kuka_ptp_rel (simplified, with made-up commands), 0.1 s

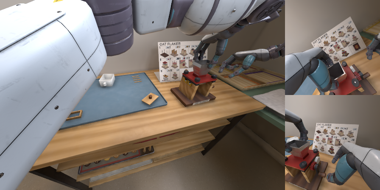R joints 117 81 -70 80 124 -67 -6, 735 -567 152, -7 53 -84, 98 19 5, 26, tips 21 26 153, 22 90 155, 9 54 93. L joints 147 -17 -89 65 73 -95 90, 726 -388 224, 0 1 -100, -98 -18 -1, 51, tips 21 -20 153, 30 -91 154, 6 -91 154. Torso joints 280. Camera 263 -9 400, 78 -8 -62, -11 -99 0

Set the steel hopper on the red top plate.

R: GRIP(25.6)
L: PTP_REL {A1 0.06, A2 0.00, A3 0.07, A4 -0.02, A5 0.02, A6 -0.06, A7 -0.04}
L: GRIP(35.9)
